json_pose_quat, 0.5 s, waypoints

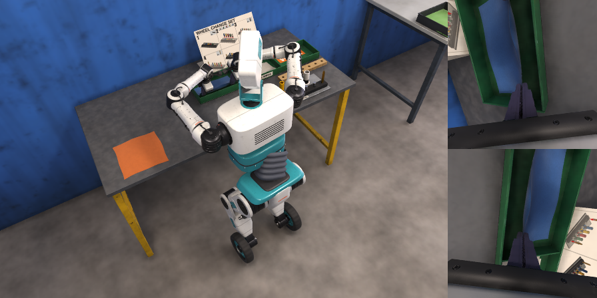R 588 -216 857, 41 -5 -91, 90 -10 42, 3. L 610 -18 859, 42 -5 -91, -90 10 -42, 3. Base. Camera -932 692 2264, 58 -30 -76, -54 -84 -8
{"right": {"position": [0.588, -0.216, 0.857], "rotation": [0.159, 0.728, 0.651, 0.143], "gripper": 0.003}, "left": {"position": [0.610, -0.018, 0.859], "rotation": [0.142, -0.651, 0.728, -0.161], "gripper": 0.003}, "base": [0.000, 0.000, 0.000]}

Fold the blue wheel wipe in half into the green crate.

{"right": {"position": [0.585, -0.215, 0.854], "rotation": [0.155, 0.729, 0.652, 0.139], "gripper": 0.019}, "left": {"position": [0.606, -0.019, 0.856], "rotation": [0.137, -0.651, 0.730, -0.157], "gripper": 0.018}}
